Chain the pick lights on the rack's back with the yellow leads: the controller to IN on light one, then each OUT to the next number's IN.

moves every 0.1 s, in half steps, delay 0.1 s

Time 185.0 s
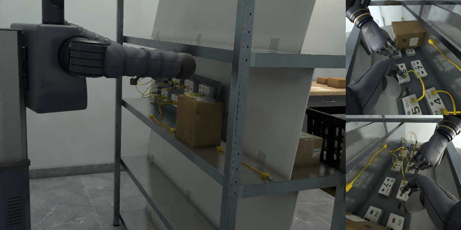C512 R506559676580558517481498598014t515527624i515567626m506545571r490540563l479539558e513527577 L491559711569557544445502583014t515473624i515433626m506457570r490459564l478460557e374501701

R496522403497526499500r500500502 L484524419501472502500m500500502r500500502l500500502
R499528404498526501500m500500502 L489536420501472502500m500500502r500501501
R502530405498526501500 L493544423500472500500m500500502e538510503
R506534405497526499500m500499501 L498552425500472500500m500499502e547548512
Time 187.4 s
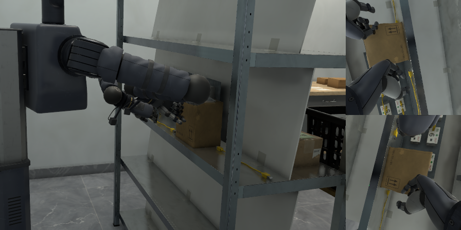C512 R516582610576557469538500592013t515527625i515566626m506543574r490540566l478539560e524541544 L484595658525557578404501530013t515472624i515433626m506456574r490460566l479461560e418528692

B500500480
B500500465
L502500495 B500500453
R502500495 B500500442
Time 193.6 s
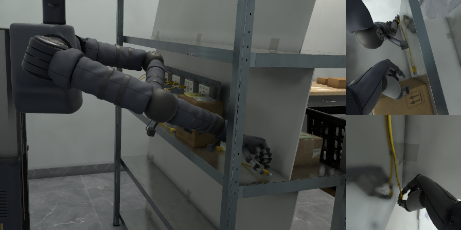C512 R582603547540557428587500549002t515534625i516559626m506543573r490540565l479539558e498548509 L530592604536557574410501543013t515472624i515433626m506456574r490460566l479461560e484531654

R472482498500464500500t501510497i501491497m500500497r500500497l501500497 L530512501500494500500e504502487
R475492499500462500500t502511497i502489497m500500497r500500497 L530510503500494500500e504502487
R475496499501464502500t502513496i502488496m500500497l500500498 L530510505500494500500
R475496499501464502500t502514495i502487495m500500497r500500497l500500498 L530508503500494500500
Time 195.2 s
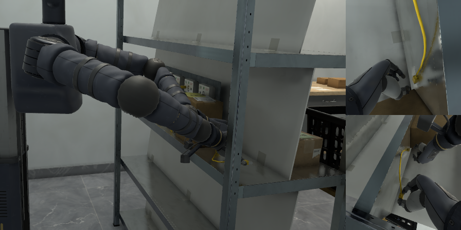C512 R565598548582556498502500600002t515535624i516560626m506545563r490543556l478541551e487535464 L555601607520558579403500525013t515472624i515433626m506456574r490460566l479461560e487537640

Rm500500501r500500501l500500501
hold
Ri501492498m500500502
L499500498
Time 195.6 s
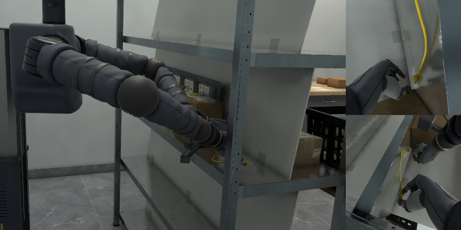C512 R565598548582557498502500600003t515535624i516560626m507545564r490543557l478542552e487535464 L555601607520558579403500525013t515472624i515433626m506456574r490460566l479461560e487537640

hold
hold
hold
L490506489500506500500
Rr500499501l501499501 L482514482500512500500
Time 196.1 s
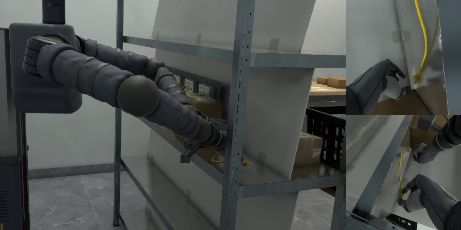C512 R565598548582557498502500600003t515535624i516560626m507545565r490543557l478542552e487535464 L555601607520558579403500525013t515472624i515433626m506456574r490460566l479461560e487537640

L487520487
L496524496
L499526498500502500500
L500524500
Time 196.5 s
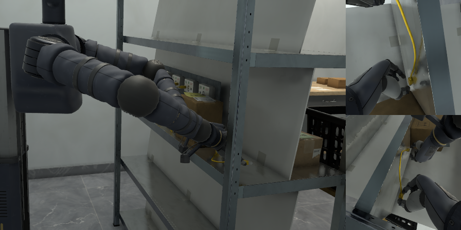C512 R565598548582557498502500600003t515535624i516560626m507545565r490542558l479541553e487535464 L552605604525558578405500530013t515472624i515433626m506456574r490460566l479461560e487540640

L500514500
hold
hold
Lt500497500i501506499
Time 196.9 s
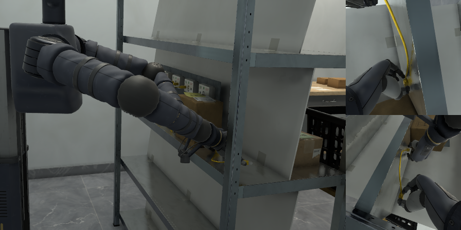C512 R565598548582557498502500600003t515535624i516560626m507545565r490542558l479541553e487535464 L553608604525558578405500531013t515472624i515433626m506456574r490460566l479461560e486542639

Lt500496500i501507499
hold
Lt500496500i500505500
Lt500496500i500504500
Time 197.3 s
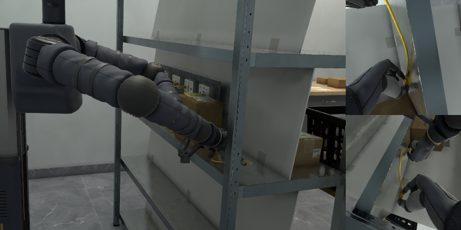C512 R565598548582557498502500600003t515535624i516560626m507545565r490542558l479541553e487535464 L553608604525558578405500531006t515469624i516439625m506456574r490460566l479461560e486542639

Rt500506498 L500492500i500504500
L498482501500502500500t500499499
L489474496500514500500t501494498i501507498m500500498r500499498l500499499e501474524
L479470490500528500500m500500497r500500497l501500497e498464541
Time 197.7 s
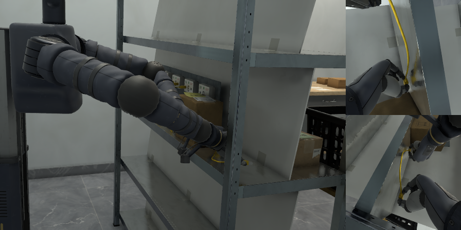C512 R565598548582557498502500600003t515534624i516560626m507545565r490542558l479541553e487535464 L552606604527558577406500533004t515468624i516441626m506456574r490460566l479461559e487541640

L477466489500536500500t501493499m500500497e495466547
L477468489500534500500m500500497r500500497l500500497e492468547
L486482494500520500500i501506498m500500497r500500497
Lm500500497l500500498
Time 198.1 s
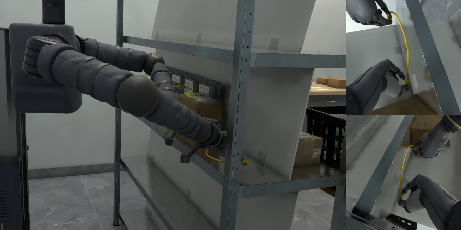C512 R565598548582557498502500600003t515534624i516560626m507545565r490542558l479541553e487535464 L548599601545557568416500555003t515467624i516441626m507456571r490460562l479461556e485533650

Lt500493498m500500497r500499497l501499498
L502500499500500500500m500500497
Lm500500497
Lr500499499l500499499
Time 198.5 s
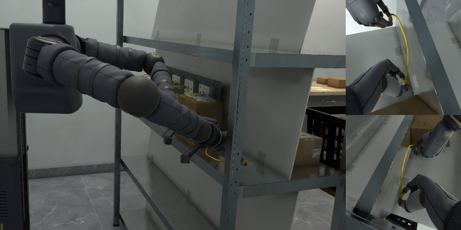C512 R565598548582557498502500600003t515534624i516560626m507545565r490542558l479541553e487535464 L548599601546557568417500556003t515467624i516441626m507456566r490459559l479460554e485533651

R493498504 L494498501500502500500
R460498509500496500500e491496487 L468488498500516500500
R424496514500492500500e480500474 L441476494500530500500
R408492517500492500500e476502470 L426472490500536500500t501493498i501507498r499499499
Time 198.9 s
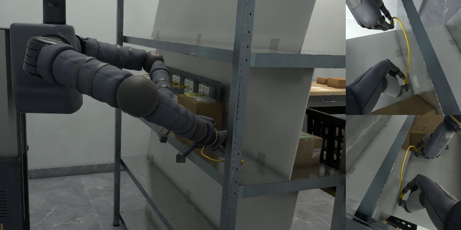C512 R556598549582557500499500600003t515534624i516560626m507545565r490542558l479541553e485534461 L542597600553557562424500565003t515467624i516441626m507456565r490459559l479459553e483530657

R404492519500492500500e478502473 L425472489500536500500t501491497i501509497m500500499l500500499
R406496518500492500500t500507498 L430474490500536500500t501490497i501510497m500499498r500499498
R407500515500492500500t500508498i501491497 L435474490500536500500t501489496i502512496r500499498l500500499
R403500508501492502500t500507498i501492497l500501500 L437474491500532500500t501488496i502513495e477474539
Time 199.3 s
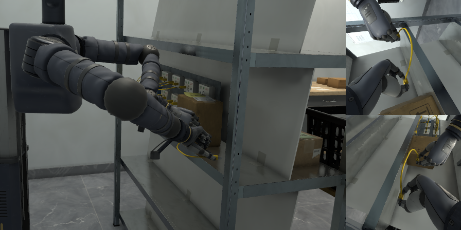C512 R538597553582557505494500600003t515534624i516560626m507545565r490542558l479541553e481535457 L528591597567557547442500582003t515466624i516441626m507455564r490458557l478459552e479526665

R406498500501494502500 L444474490500524500500t502486496i503514495m500500499l500499499e484474526
R441500498500496500500t501508498 L465484493501514502500
R479500499i501493498 Lt502488496i502511496
Lt501490497i500510497
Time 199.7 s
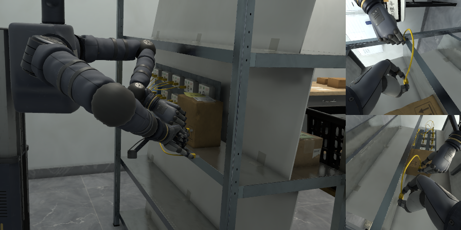C512 R522597553582557508490500600003t515534624i516559626m507545565r490542558l478541553e475538452 L519587595574557536456500590003t515466624i517442625m507455563r490457556l478458551e475521671

Lt501494498i500506498
Lm500500501r500500501l501501501
hold
L497498499m500501502
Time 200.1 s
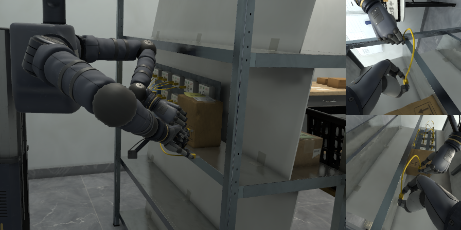C512 R522597553582557508490500599003t515534624i516560626m507545565r490542558l478541553e475538452 L519587595573558536456500590004t515467624i516441625m507455564r490457557l478459552e475521671

R498500501 L500498500
hold
hold
R500498500
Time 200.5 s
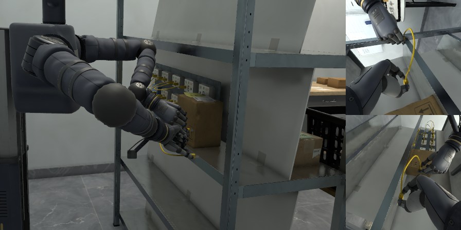C512 R522597553582557508490500599003t515534624i516560626m507545565r490542558l478541553e475538452 L519587595573558536456500590003t515467624i516441625m507456565r490457557l479459552e475521671

hold
B500500504
B500500515
B500500531
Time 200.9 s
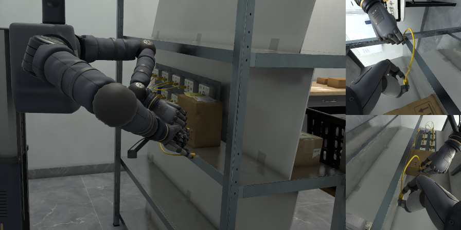C512 R522597554582557509489500599003t515534624i516560626m507545565r490542558l478541553e476538452 L519587596573558537455500589003t515467624i516441625m507456565r490457557l479459552e475521672

L497500504 B500500547
R498500505 L498500505 B500500558
L498500505 B500500565
B500500568
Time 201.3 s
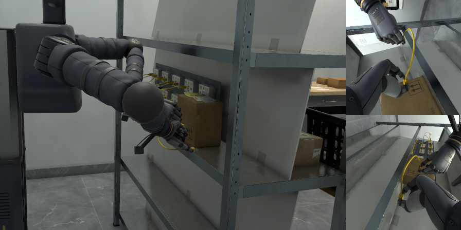C512 R522597573579557521474500597003t515534624i516560626m507545565r490542558l478541553e490538464 L513587614566558548442500581003t515467624i516441625m507456565r490457557l479459552e460521681

B500500566
B500500560
B500500551
B500500538
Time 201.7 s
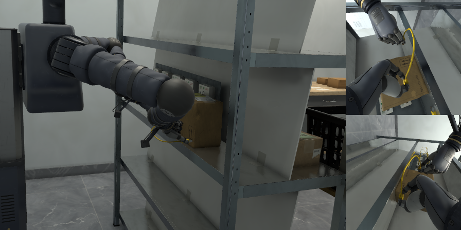C512 R518597598574557536456500590003t515534624i516560626m507545565r490542558l478541553e508538484 L501587636556558559427500569003t515467624i516441625m507456565r490457557l479459552e436521691

L501500497 B500500522
R501500497
R502500495 L502500495
hold
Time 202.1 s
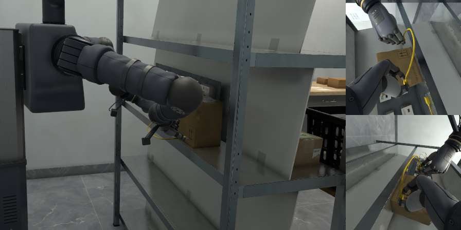C512 R516597604572557540451500587003t515534624i516560626m507545565r490542558l478541553e514538493 L497587641553558563423500564003t515467624i516441625m507456565r490457557l479459552e426521694

hold
hold
hold
Le487524506
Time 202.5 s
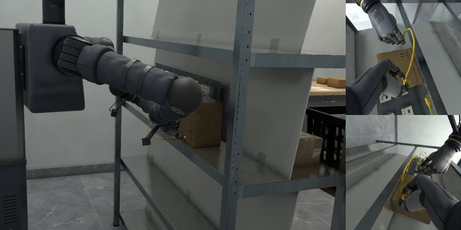C512 R516597604572557540451500587003t515534624i516560626m507545565r490542558l478541553e514538493 L497587641553558563423500564003t515467624i516441625m507456565r490457557l479459552e427521694

Le472554512
Le462574513
Le462574508
Lt502492498i501508497e463570503
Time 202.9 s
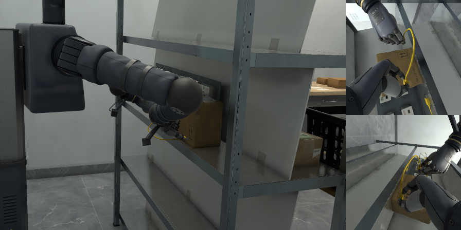C512 R516597604572557540451500587003t515534624i516560626m507545565r490542558l478541553e514538492 L497587641552558563423500564003t515467624i516441625m507456565r490457557l479459552e422531696

Lt501494499i500507498e463568498
Le465568493
Li501506498r500500501e466568490
Le468566485
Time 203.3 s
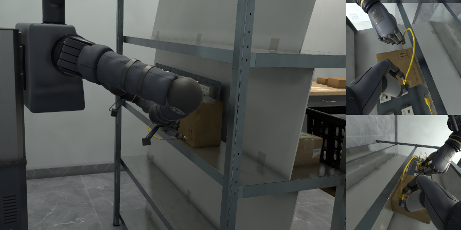C512 R516597604572557540451500587003t515534624i516560626m507545565r490542558l478541553e514538492 L497587641552558563423500564003t516467624i516441625m507456565r490457557l479459552e414546696

Le468566480
Le468566476
Lt501492498i501508498e470566471
Lt501493498i501506498e470564466
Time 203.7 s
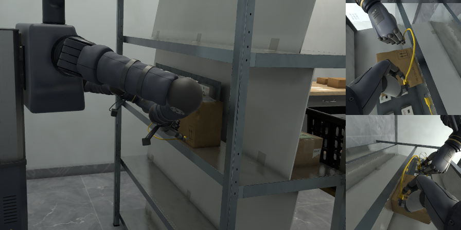C512 R516597604572557540451500587003t515534624i516560626m507545565r490542558l478541553e514538492 L497587641552558562423500564003t516467625i516441625m507456565r490457558l479459552e407560691

Le471562461
Le471562456
Lt500494498e473560451
Le475560445
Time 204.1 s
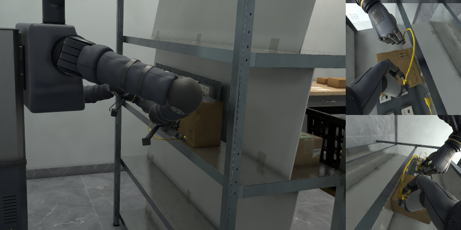C512 R516597604572557540451500587003t515534624i516560626m507545565r490542558l478541553e514538492 L497587641553558562424500564003t516467624i516441625m507456565r490457558l479459552e400574683

Le477558440
R498496505 L500496504e477548445
R487484536500502500500 L497480535500504500500e475508495
R473472572 L497466566500510500500
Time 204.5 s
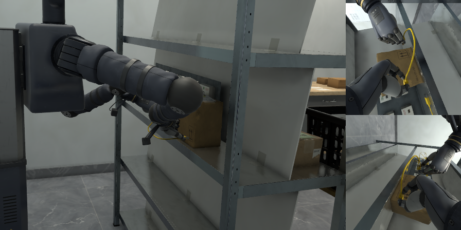C512 R515595607572557540452500588003t515534624i516560626m507545565r490542558l478541553e515538496 L497585644553558562424500565003t516467624i516441625m507456565r490457558l479459552e394586672

R464466590500504500500i501492498 L497458582499512498500t501493498i501507498
R464464592 L498456584499512498500
R461464587502504499500e517498606 L498454577500514500500
R464464583502504499500e511492606 L500454572500514500500
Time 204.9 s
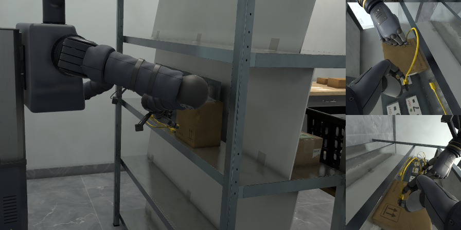C512 R508589624573557538454500589003t515534624i515560626m507545565r490542558l478541553e519539512 L497577660559558557430500572003t516467624i516441625m507456565r490457558l479459552e388576683

R469462585502504499500e503492604 L499456574500514500500
R475462589501504502500e498486597 L498458580500514500500
R483464591501504502500e491484594 L498460584500516500500
R492466591502504499500e486486588 L500460585500516500500t500493498
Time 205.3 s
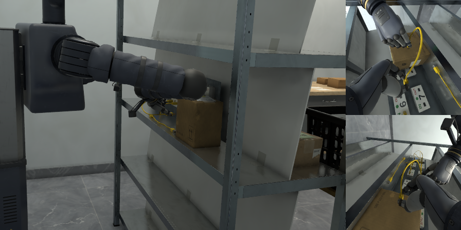C512 R502580646574557536457499590003t515534624i515560626m507545565r490542558l478541553e519535541 L496566678565557549440500580003t516467624i516441625m507456565r490457558l479459552e379556697

R503464590502504499500e481482583 L502464584500516500500
R515462591503504501500t502510497i502490497m500500499r500501499e479478578 L504470583499516498500t500494498
R524462588503504501500t502511497i502489496l500500499e480472566 L506478582497516499500i501506498
R532464585502504499500t502512496i502487496m500500498r499501498 L509488580498516501500
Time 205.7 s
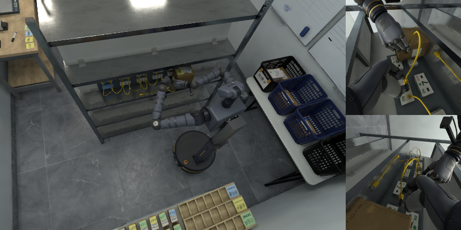C563 R553883533468557576407498463003t515534624i516559626m507545564r490543557l478541552e661842541 L521871527461558572412501452003t515467624i516441625m507456565r490457558l479459552e515859406

R415464541501504502500t501514496i502486496l500500499 L424496515500516500500
R414466543t501515495i502485495 L430502517501514502500
R416466542499502503500e438494465 L434508517501514502500
R422470541499504503500t502515495e441504461 L441514520500514500500
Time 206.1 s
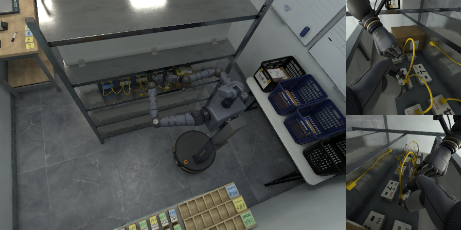C563 R533876542470557577406497465002t515535624i516559626m507545563r489543556l478541551e647838534 L505871530469557576407501462003t515467624i516441625m507456565r490457558l479459552e516860413

R446486540 L460512528
R474498536 L483506532
R494500523 L496502522t501493499
R503500510t501512496i502488495
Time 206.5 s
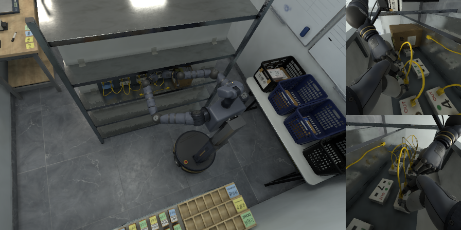C563 R525874548471557577406497467002t515535624i516559626m507545563r489543556l478541551e641838530 L499873535472557577406501465003t515467624i516441625m507456565r490457558l479459552e517861421

Rt501508498i501492497
Rt501507498i501493498
Rm500500501r500500501
Rl501500501
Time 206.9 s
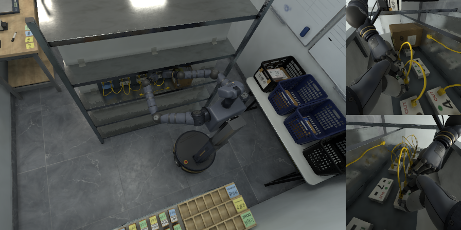C563 R525874549471557577406497466003t515534624i515560626m507545563r489543556l478541551e641838530 L500873536472557577406501465003t515467625i516441625m507456565r490457558l479459552e517861422

R501500502m500500502 L501500502
R501500502 L500500500
hold
hold
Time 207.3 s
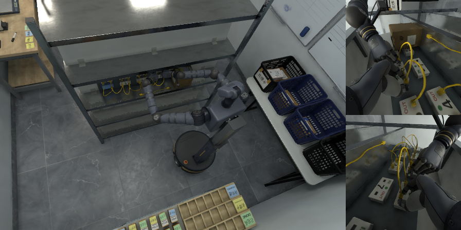C563 R526874549471557577406497466003t515534624i515560626m507545565r490543557l478542552e641838530 L500873536472557577406501465003t515467625i516441625m507456565r490457558l479459552e517861422

hold
R500500500
R500500500500498500500
R500500500500494500500
R497498504
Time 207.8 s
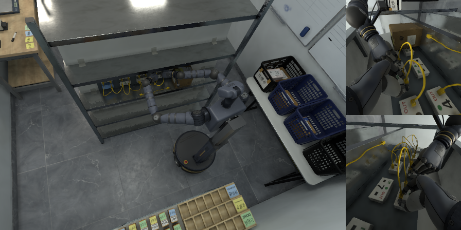C563 R525874549470557577406497465003t515534624i515560626m507545565r490543557l478542552e641838530 L499873536472557577406501465003t515467625i516441625m507456565r490457558l479459552e517861422

R496498509500498500500
R496498509
hold
hold
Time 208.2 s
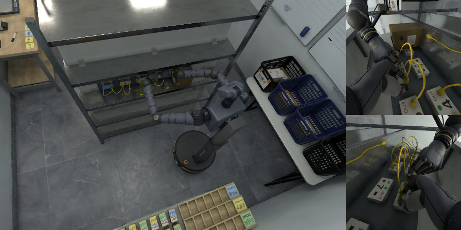C563 R524874550468557576407497464003t515534624i515560626m507545565r490543557l478542552e641838530 L499873536472557577406501465003t515467625i516441625m507456565r490457558l479459552e517861422

R501500502
hold
Rt500511497i502488496r500499501
R503500501t501515495i503484494m500500499r501500500
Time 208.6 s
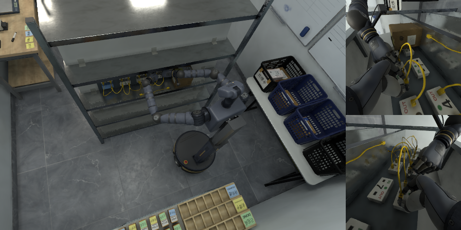C563 R524874550468557576407497464003t515534624i515560626m507545565r490543557l478542552e641838530 L499873536472557577406501465003t515467625i516441625m507456565r490457558l479459552e517861422

R502500504r500500499l500500499
R500500509t501516495m500500498
R497500515
R496500522t502519493i503482493r500501499
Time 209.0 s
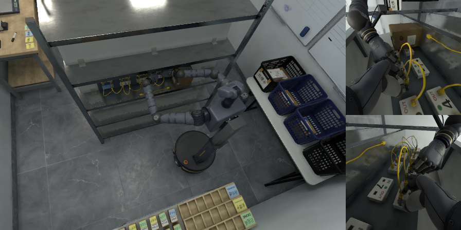C563 R524874551468557576407497464002t515535624i516559626m507545564r490542557l478541551e641838530 L500873536472557577406501465003t515467625i516441625m507456565r490457558l479459552e517861422

R498500522t502522491i503479491 L499500503
R501502522t502525490i504476490
R501504522t502527488i504473487
Rt502530486i506470485
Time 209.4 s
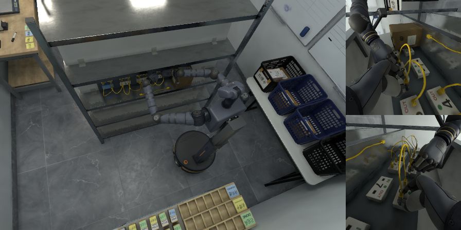C563 R524874552468557576407497463001t516535624i516559626m507545563r490543556l478541551e640838530 L499873535472557577406501465003t515467625i516441625m507456565r490457558l479459552e517861422

R500502513t502531485i506469484
R503500501t502530486i506468484
R503500494
R502500490
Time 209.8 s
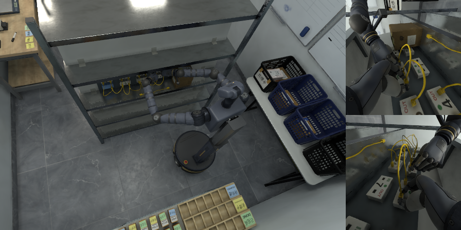C563 R524874553468557576407497463001t515536624i516559626m507545563r490543556l478541551e641838530 L499873536472557577406501465003t515467625i516441625m507456565r490457558l479459552e517861422

R503498489t503528488i505471486
R503498489t504529487i506470485
R501498488t505531486i506468484 L503498496
hold
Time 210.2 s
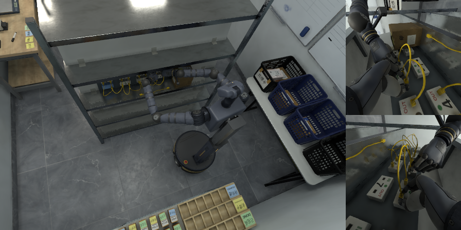C563 R524874553469556576407497464001t514536624i516559626m507545563r490543556l478541551e641838530 L499873536472558577406501465003t515467625i516441625m507456565r490457558l479459552e517861422

hold
R501498493t503516494i503483494 L501498497
Rt500499500i500499500
R505492484t500498500i500501500
R511484469t500497500i499502500
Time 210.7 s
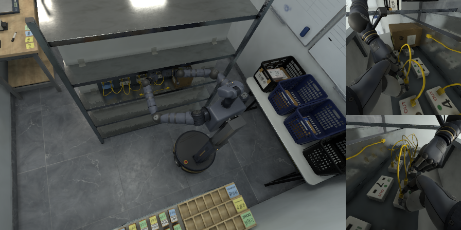C563 R524874553469556576407497464002t514535624i516560626m507545563r490543556l478541551e641838530 L499873536472557577406501465003t515467625i516441625m507456565r490457558l479459552e517861422

R522476456t500497499i499503499
R535474450t500494500i499506500m500500502r500499502l500499501e524484519 L507496496
R550484462i500505499m500497504r500500504l500499504 L536486474
R562502481t501497501i500503500m500499507r500499504l500499503 L568478448
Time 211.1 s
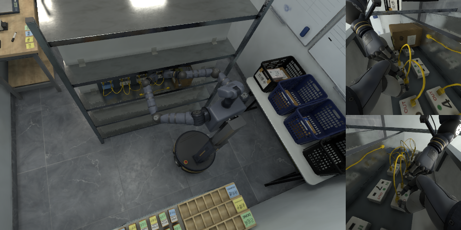C563 R529870544468556576407497464008t514531624i515564626m507545563r490543556l478541551e644836533 L500873535472557577406501465003t515467625i516441625m507456565r490457558l479459552e517861422

R561520488501502497500m500500504l501499505 L583484435
R554536487500502496500t501500500m500500503r500497504l501499504 L582498436497502499500t502491497i501507498
R548552493500502496500m500500502r500498504l501499504 L571526446t502490497i501508498m500499499r500500499
R541564501r500499504 L554556462499500498500t501489496i501510497m500499498r500500498l500500499
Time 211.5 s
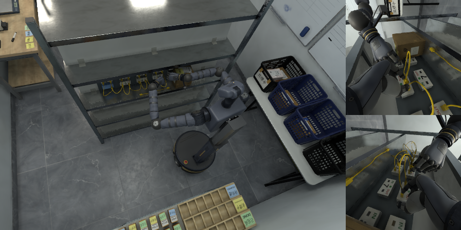C563 R542873540469557577407498464013t515528625i515567626m507543569r490541561l478540557e654839538 L516870523471558576406500465003t516467624i516441625m507456565r490457558l479459552e516859405

R523566508499502498500m499500502r500500502e517536502 L524576498t501491497i501509497l500499499
R502562512499502498500m499500502r500500502l500500501e499530494 L492582536499500498500t500495498i501507498
R485556515501502497500m500500502e484526488 L470576559m500501501r500500501l500500501
R474550514m500500502 L461566568t500493498
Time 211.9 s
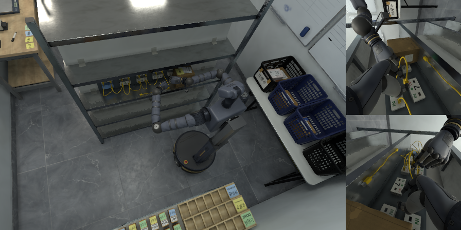C563 R547887542471557577406499465012t515528624i515567626m506543571r490540565l479539559e658846539 L522885522472558576406501465003t516466624i516440625m507455563r490458556l478458551e518864401

R467542511 L458554574t500491498i501508498
R468534508m500501502 L462544573t500490497i501510497m500500499r500500499l500500499
R480520504 L473526560500500500500t501489497i502511497
L484508542t501488496i502513496m500499499e507498551
